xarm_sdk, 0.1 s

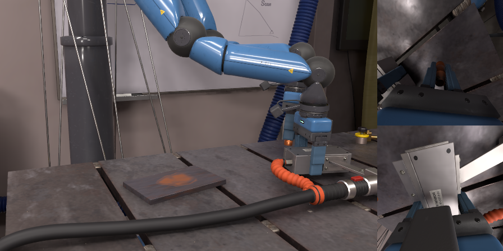R 604 -137 26, -3 3 -100, 53 -84 -4, 70. L 538 15 56, -6 -12 -99, 3 99 -12, 22. Camera 665 -1094 333, -36 91 -23, 93 37 1
right.set_servo_cartesian([603.5, -137.2, 25.7, -177.7, 0.4, 32.4])
right.set_gripper_position(637)
left.set_servo_cartesian([538.3, 14.8, 55.6, -172.9, -3.2, 178.1])
left.set_gripper_position(203)

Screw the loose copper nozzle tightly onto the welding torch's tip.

right.set_servo_cartesian([598.9, -140.1, 55.1, -179.9, -0.4, 33.1])
right.set_gripper_position(546)
left.set_servo_cartesian([530.3, 10.8, 55.0, -164.5, -5.8, 175.9])
left.set_gripper_position(0)
